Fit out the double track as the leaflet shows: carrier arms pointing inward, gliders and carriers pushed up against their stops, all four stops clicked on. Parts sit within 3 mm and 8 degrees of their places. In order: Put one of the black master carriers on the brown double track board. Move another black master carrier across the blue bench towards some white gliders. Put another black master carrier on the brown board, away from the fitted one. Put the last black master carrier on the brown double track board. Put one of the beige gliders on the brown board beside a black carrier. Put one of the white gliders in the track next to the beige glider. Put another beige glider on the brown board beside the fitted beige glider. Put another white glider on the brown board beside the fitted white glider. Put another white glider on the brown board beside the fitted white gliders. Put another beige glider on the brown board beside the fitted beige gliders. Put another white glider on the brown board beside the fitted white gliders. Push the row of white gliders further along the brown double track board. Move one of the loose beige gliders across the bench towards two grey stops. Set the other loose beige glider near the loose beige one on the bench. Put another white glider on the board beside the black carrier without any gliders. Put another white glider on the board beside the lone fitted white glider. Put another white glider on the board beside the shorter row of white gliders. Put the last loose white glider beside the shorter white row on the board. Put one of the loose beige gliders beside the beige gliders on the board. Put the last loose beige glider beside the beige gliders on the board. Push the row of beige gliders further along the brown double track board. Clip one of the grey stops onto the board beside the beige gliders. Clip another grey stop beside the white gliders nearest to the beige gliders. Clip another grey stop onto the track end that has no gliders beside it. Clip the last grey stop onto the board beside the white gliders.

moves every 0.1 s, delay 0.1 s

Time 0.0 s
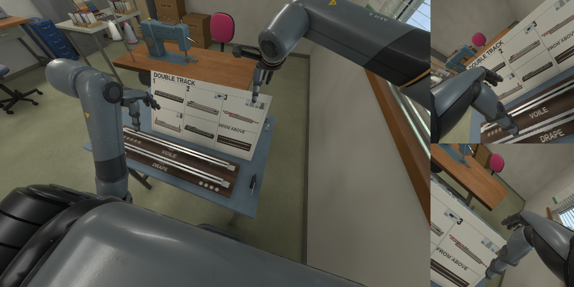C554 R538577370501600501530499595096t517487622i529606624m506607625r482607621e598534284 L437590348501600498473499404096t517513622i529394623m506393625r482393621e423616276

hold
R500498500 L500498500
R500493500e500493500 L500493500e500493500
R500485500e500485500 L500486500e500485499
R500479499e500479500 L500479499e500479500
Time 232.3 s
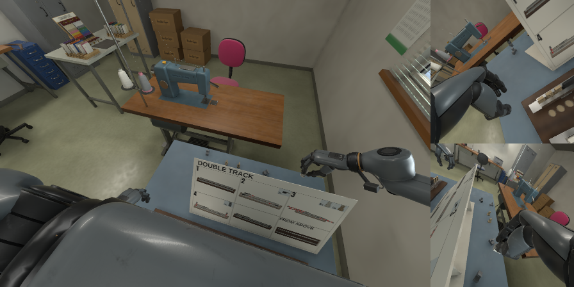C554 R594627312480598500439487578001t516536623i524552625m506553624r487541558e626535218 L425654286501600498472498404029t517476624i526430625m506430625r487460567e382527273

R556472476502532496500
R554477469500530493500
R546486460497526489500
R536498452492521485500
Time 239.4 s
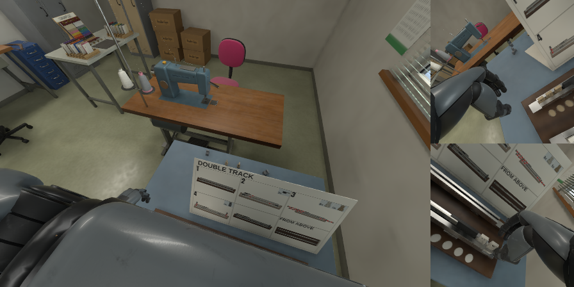C554 R578674220501600501531499595029t517524623i526569625m506569625r487541567e622555197 L425654286501600498472498404029t517476624i526430625m506430625r487460567e381527273

R494500502
R494500502
R495500501
R496501501
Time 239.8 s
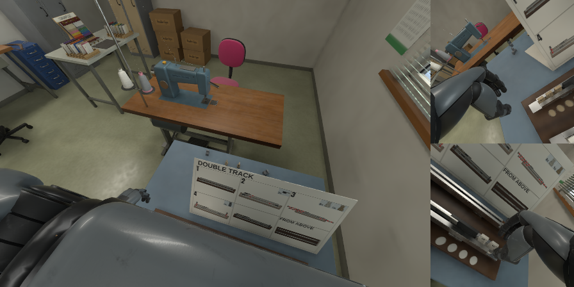C554 R576674220501600501530499595029t517524623i526569625m506569625r487541567e622557197 L425654286501600498472498404029t517476624i526430625m506430625r487460567e382527273

R496501501
R495500501
R495500501
hold
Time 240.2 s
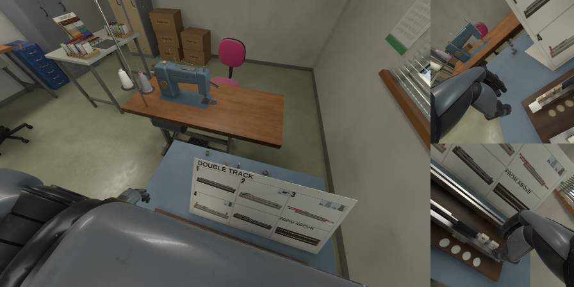C554 R574675221501600501531499595029t517524623i526569625m506569625r487541567e622558196 L425654286501600498472498404029t517476624i526430625m506430625r487460567e381527273

hold
hold
R502489500
R506477499
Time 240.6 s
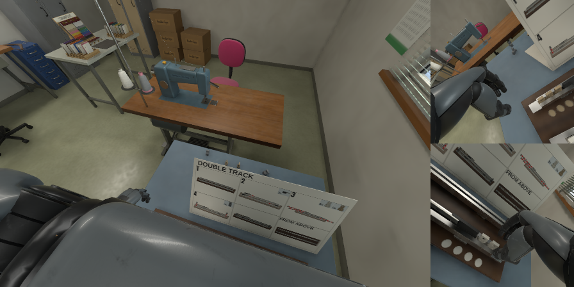C554 R574673221501600501530499595029t517524623i526569625m506569625r487540567e622557196 L425654286501600498472498404029t517476624i526430625m506430625r487460567e381527273

R514465500498500499500
R523457505497500499500
R537459514494501498500
R548466521491501497500
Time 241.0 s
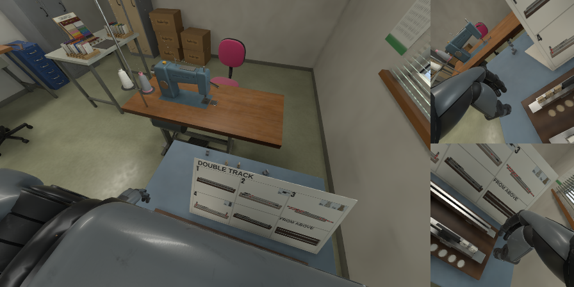C554 R584657223503600495531503595029t517524623i526569625m506569625r487540567e621532200 L425654286501600498472498404029t517476624i526430625m506430625r487460567e381527274

R553471524489501497500
R554472525489501496500e470444504
R553473525490500496500
R552474526490499496500
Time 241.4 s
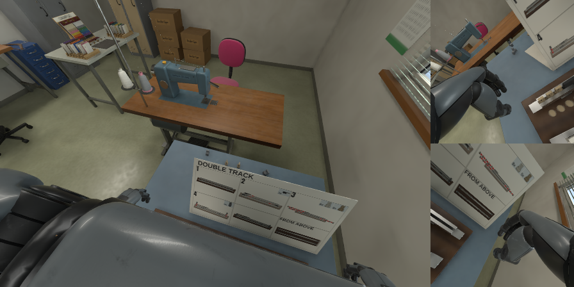C554 R607645233508597479532517593029t517524623i526569625m506569625r487541567e609507202 L425654286501600498472498404029t517476624i526430625m506430625r487460567e382527273

R552475528490497496500
R552477532492493497500
R549482539494487497500
R544487545496481497500
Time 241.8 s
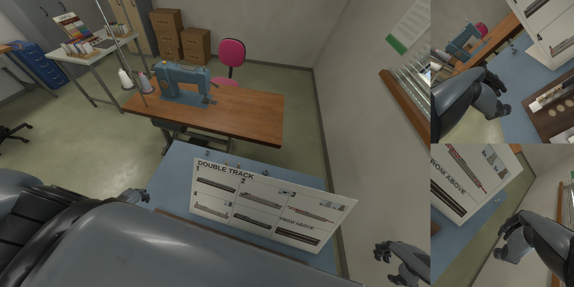C554 R629635246516594468523528593029t517524623i526569625m506569625r487541567e605503202 L425654286501600498472498404029t517476624i526430625m506430625r487460567e382527273

R538492549499475498500
R532496549501471500500
R523502547502469501500
R516506545503468502500
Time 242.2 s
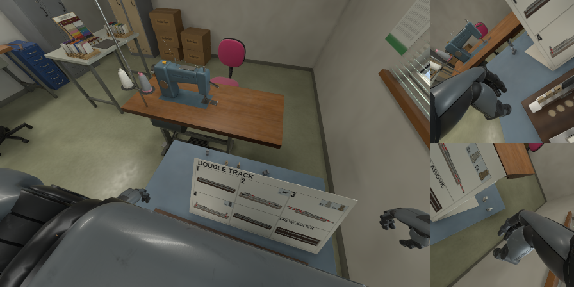C554 R643634268527593477484528595029t517524623i526569625m506569625r487541567e614518198 L425654286501600498472498404029t517476624i526430625m506430625r487460567e381527274

R510508543504467503500
R506509541503467504500
R503510537502468504500
R500511534502468505500
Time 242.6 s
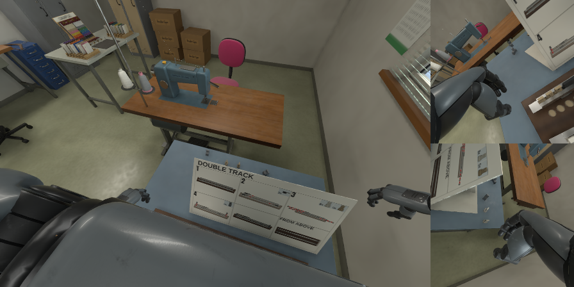C554 R645637285528596495440522577029t517524623i526569625m506569625r487541567e623531208 L425654286501600498472498404029t517476624i526430625m506430625r487460567e382527273

R496512530502468505500
R492513528501469505500
R487514524499469505500
R483515521498468505500
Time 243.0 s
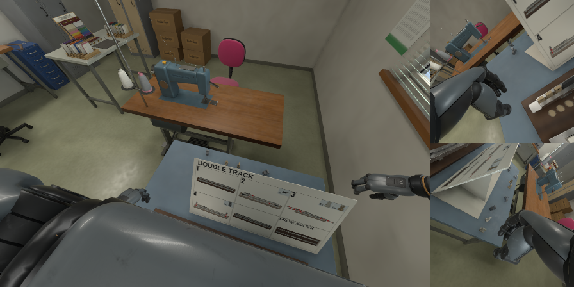C554 R640643297519598508410514540029t517524623i526569625m506569625r487541567e627543222 L425654286501600498472498404029t517476624i526430625m506430625r487460567e381527273

R478516517497469505500
R473517513496469505500
R469518509496469505500
R465520508495469505500
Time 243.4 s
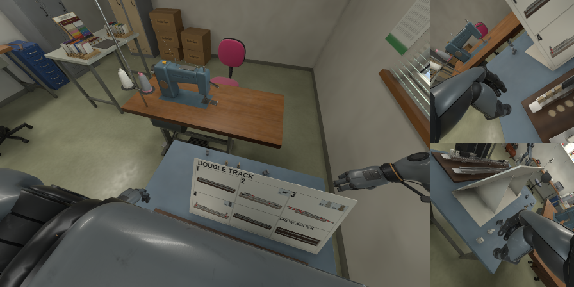C554 R631649301508599509400508500029t517524623i526569625m506569625r487541567e627551232 L425654286501600498472498404029t517476624i526430625m506430625r487460567e381527273

R464520508494470504500
R465521508494471503500
R471526507495475502500
R479530505497482501500e485519530
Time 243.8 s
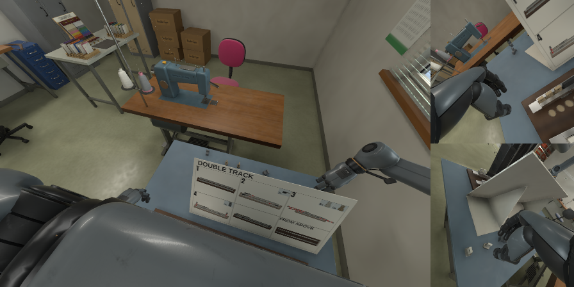C554 R616658303499600503410500457029t517524623i526569625m506569625r487541567e624560247 L425654286501600498472498404029t517476624i526430625m506430625r487460567e382527273

R488527502498490500500
R496520501
R499511499
R500504499
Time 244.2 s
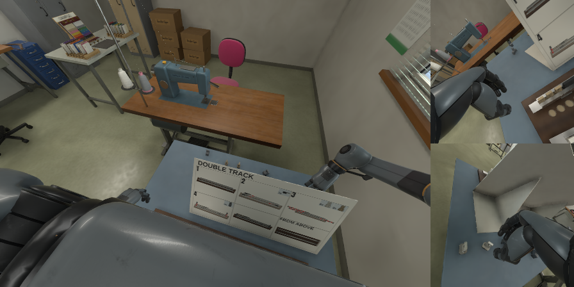C554 R612668304498600500416499445029t517524623i526569625m506569625r487541567e618567257 L425654286501600498472498404029t517476624i526430625m506430625r487460567e382527273

hold
hold
hold
R501506498
R502513495500499500500
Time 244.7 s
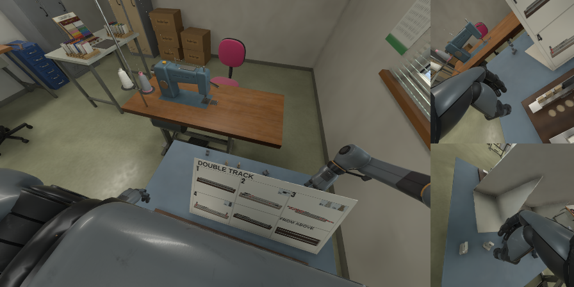C554 R612669304499600500416499445029t517524623i526569625m506569625r487541567e618568257 L425654286501600498472498404029t517476624i526430625m506430625r487460567e382527273

R502518494
R502519495
R501516497
R501510499
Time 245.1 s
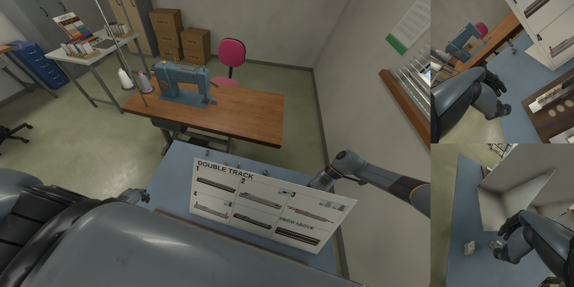C554 R613676301498600500417499445029t517524623i526569625m506569625r487541567e616573257 L425654286501600498472498404029t517476624i526430625m506430625r487460567e381527273

R500505499
hold
hold
hold
hold
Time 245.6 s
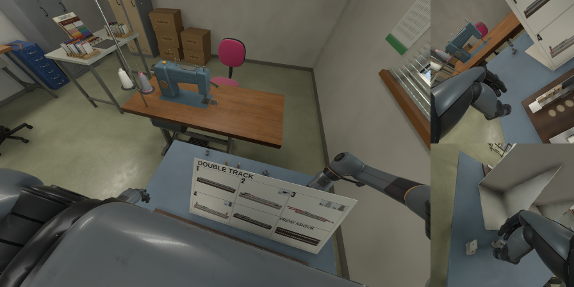C554 R613678301499600500417499445029t517524623i526569625m506569625r487541567e615575258 L425654286501600498472498404029t517476624i526430625m506430625r487460567e382527273

Rt500505500i500495500m500494500
hold
Ri499495500m500494500
Rt500504500i499494500m500494500
Ri499495500m500494500
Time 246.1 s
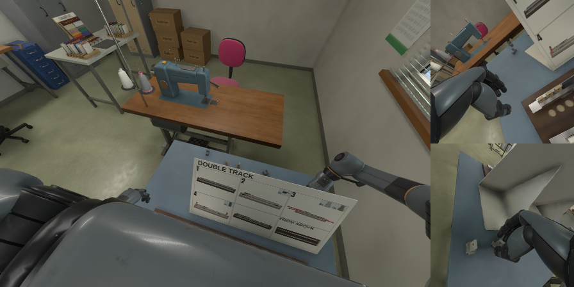C554 R613678301499600500417499445017t517529623i525563625m506562625r487541567e615575258 L425654286501600498472498404029t517476624i526430625m506430625r487460567e382527273

Rt500504500i499494500m500494500
Rt500504500i499494499m500494499
Rt500504500i499494500m500494500
Rt500504500i499495500m500495500
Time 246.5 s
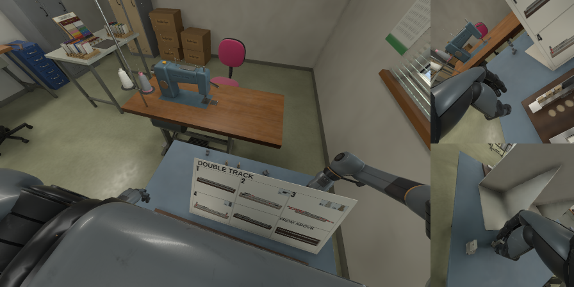C554 R613678301499600500417499445005t517534623i524556625m506554625r487541567e615575258 L425654286501600498472498404029t517476624i526430625m506430625r487460567e382527273

Rt500504500i500495500
Rt500502499i500498499m500499499
Rt501507497i500497498m500497497r500500498
Rt501512496i500495498m500495497r500500497
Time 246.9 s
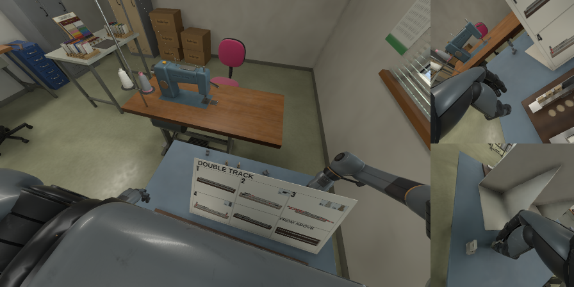C554 R613678301499600500417499445003t517534624i524553625m506553625r487541567e615575258 L425654286501600498472498404029t517476624i526430625m506430625r487460567e382527273

Rt501513496i500495498m500494497
R500494500i500494498r500500497
R500483499i499493497r500500497
R502468500501501500500
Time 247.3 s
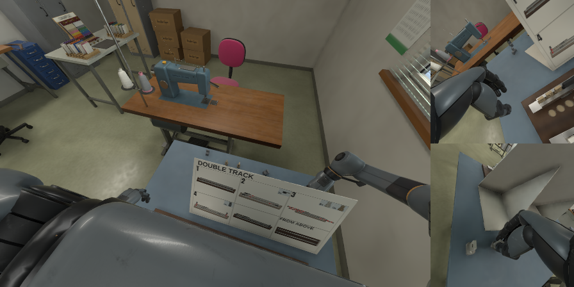C554 R613675301499600500417499445000t517536623i524554625m506553624r487541562e617572257 L425654286501600498472498404029t517476624i526430625m506430625r487460567e381527273

R503454499501502500500r500500497
R511447500503508500500
R525449501506517499500
R538455502509525498500r500501497
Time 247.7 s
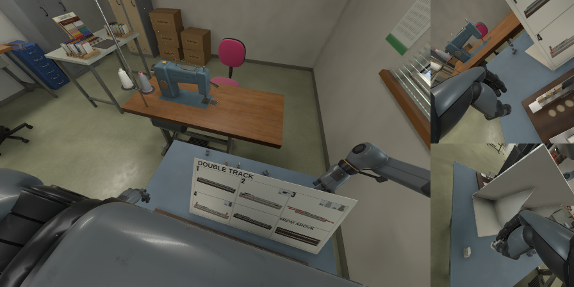C554 R618655302501600506410503456000t517536623i524553624m506552624r487541560e624557246 L425654286501600498472498404029t517476624i526430625m506430625r487460567e382527273

R545462502511530497500
R543469498510531495500
R536473491510531492500
R525477481509531490500r500501499
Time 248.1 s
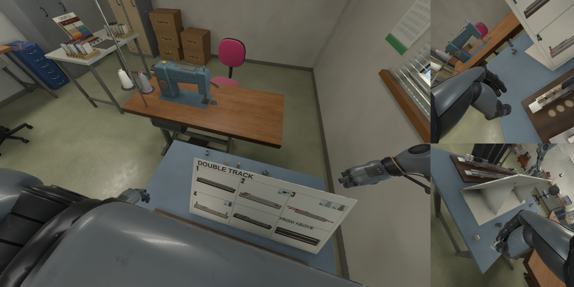C554 R634642303512598517401513495000t517536623i524553624m506552624r487542557e627549234 L425654286501600498472498404029t517476624i526430625m506430625r487460567e381527273

R516480470507532489500
R506485458504532488500
R496488449503532487500
R487492443501531488500
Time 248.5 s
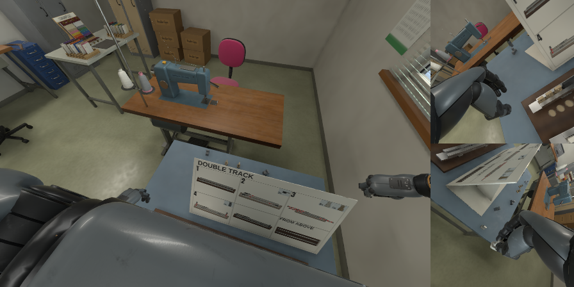C554 R641634289537592513414528543000t517536623i524553624m506552624r486543556e625534212 L425654286501600498472498404029t517476624i526430625m506430625r487460567e381527273

R482495442499530490500
R477499444498529493500e473466474
R471502446498528497500
R467506450499527501500
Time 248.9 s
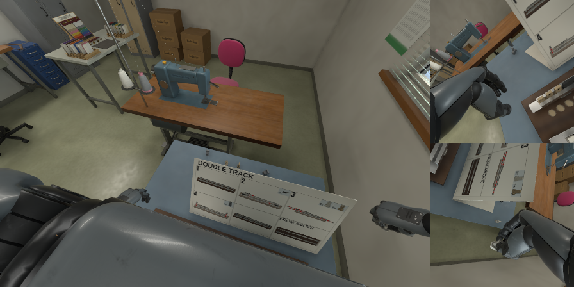C554 R634633265551586492446539574000t517536623i524553624m506552624r486543556e613517197 L425654286501600498472498404029t517476624i526430625m506430625r487460567e382527273

R466510455500526504500
R465513460502525507500
R461517461504525509500e498487521
R457521461507526510500e505497518
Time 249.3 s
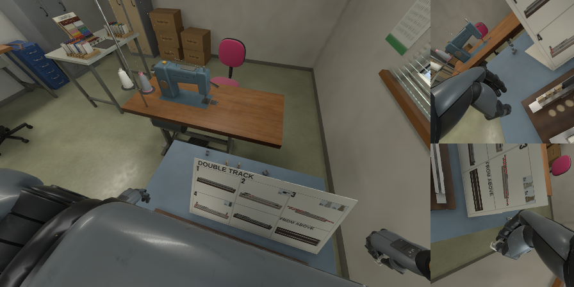C554 R619637245539589476475535590000t517536623i524553624m506552624r486543556e606505199 L425654286501600498472498404029t517476624i526430625m506430625r487460567e382527273

R454523463510526511500
R454524464513526511500
R455524464514525509500
R455524464515525508500
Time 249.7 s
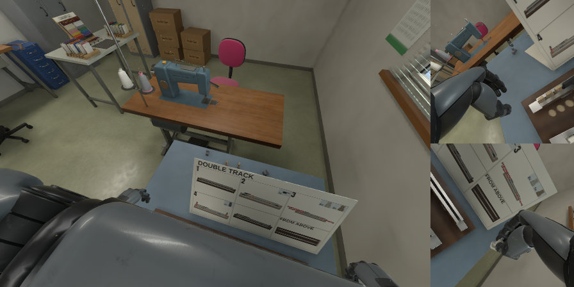C554 R599647230515597481508518598000t517536623i524553624m506552624r486543556e610508202 L425654286501600498472498404029t517476624i526430625m506430625r487460567e382527273

R454526465516525506500
R457527469515523504500
R467532477511517501500
R477536486507511500500
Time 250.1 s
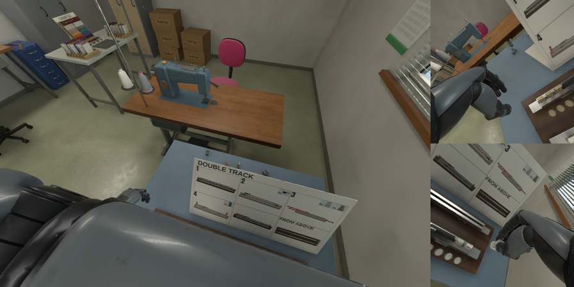C554 R580658217503600500541498591000t517536623i524553624m506552624r486543556e621536198 L425654286501600498472498404029t517476624i526430625m506430625r487460567e381527273

R488530495
R495520501
R499510502
R500503501500500500500t502507498i500496499m500497499
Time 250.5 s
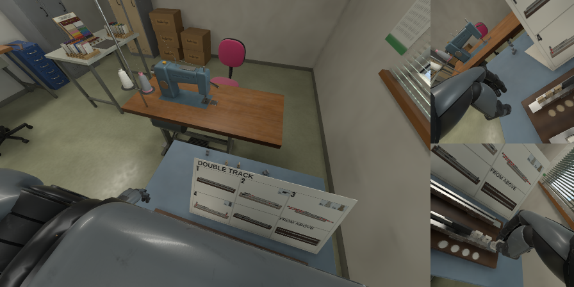C554 R575669215504600505547494588000t517537623i524553624m506552624r486543556e622558195 L425654286501600498472498404029t517476624i526430625m506430625r487460567e381527273

hold
hold
Rt501507498m500496498
hold
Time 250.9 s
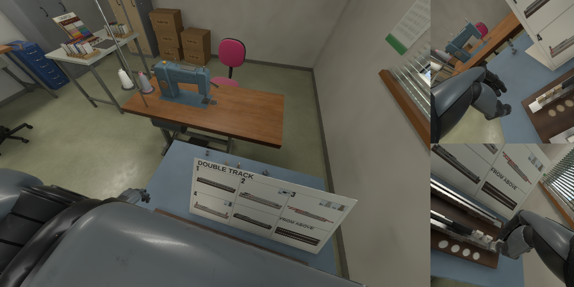C554 R576669215504600505547494588000t517536623i524553625m506552624r486543556e621558195 L425654286501600498472498404029t517476624i526430625m506430625r487460567e382527273

hold
hold
R499501501501497499500
R498503501502495499500
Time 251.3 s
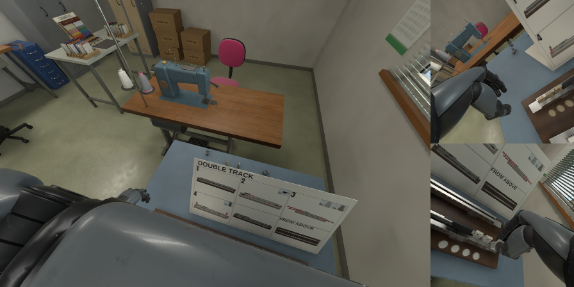C554 R575670215504600505545493589000t517536623i524553625m506552624r486543556e621559195 L425654286501600498472498404029t517476624i526430625m506430625r487460567e382527273

R497503502
R497502502501498500500
R498501501
R499501500500500500500
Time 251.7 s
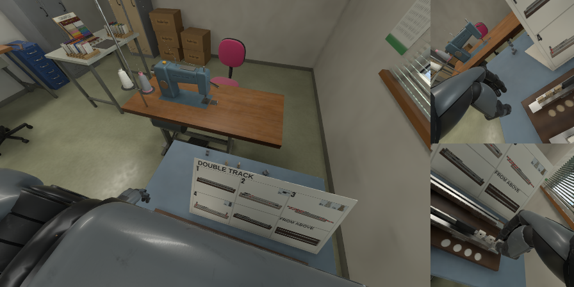C554 R574671216505600507542492590000t517536623i524553625m506552624r486543556e621560195 L425654286501600498472498404029t517476624i526430625m506430625r487460567e381527273

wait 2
Rt500505499i500497499m500498499
Rt500501500i500499500m500499500
Rt500499500i500501500m500501500
Rt500499500i500501500m500502500
Rt500498500i500502500m500502500
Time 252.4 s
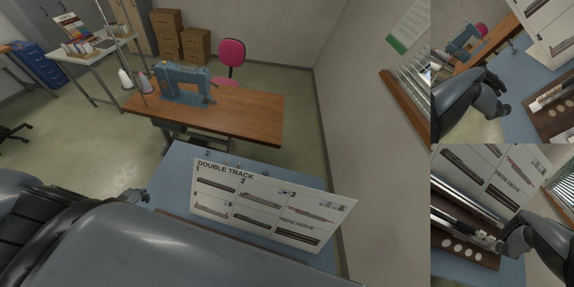C554 R574671216505600507542492590002t517535623i524554625m506553625r486543556e621560195 L425654286501600498472498404029t517476624i526430625m506430625r487460567e382527273

Rt500498500i500503500m500503500
Rt500494500i501508500m500508500r500499502
Rt500488500i501514500m500514500r500499505
Rt500490500m500513500r500497506
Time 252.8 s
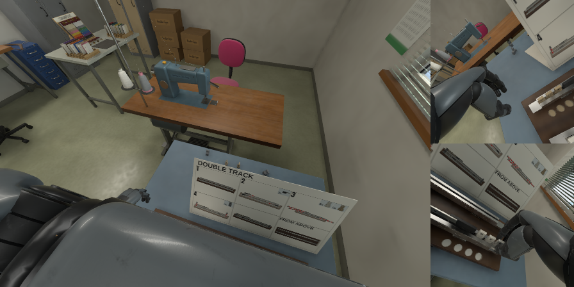C554 R574671216505600507542492590017t517529623i525562625m506561624r487542558e621561195 L425654286501600498472498404029t517476624i526430625m506430625r487460567e381527273

Rt500495500r500498506
Rr500499505
Rr500501504
R502500499499499500500
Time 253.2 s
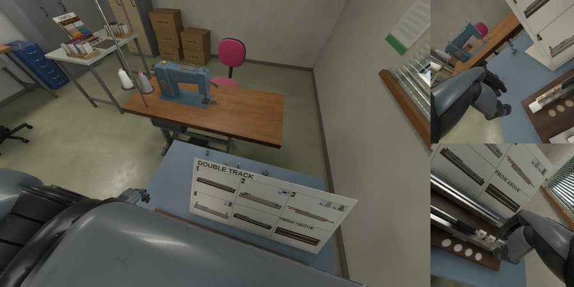C554 R574671216505600507542492590030t517523623i526570625m506570625r487540565e621561195 L425654286501600498472498404029t517476624i526430625m506430625r487460567e381527273

R508500497497495501500
R513500497496492502500r500500501
R515503504496492502500
R514507510497494502500
